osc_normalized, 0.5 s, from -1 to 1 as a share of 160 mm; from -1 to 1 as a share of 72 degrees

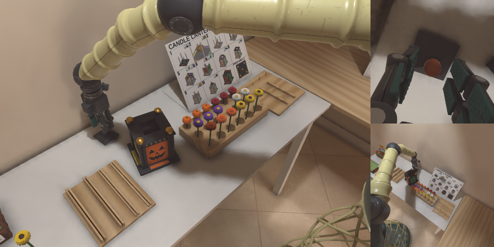R 937 -371 78, 0 0 -100, -90 44 0, 45. Base. Camera 502 324 878, 11 -68 -73, -99 -16 0

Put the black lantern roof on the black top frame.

[0.005, -0.002, -0.096, 0.000, 0.000, 0.000, 0.19, 0.000, 0.000, 0.000]
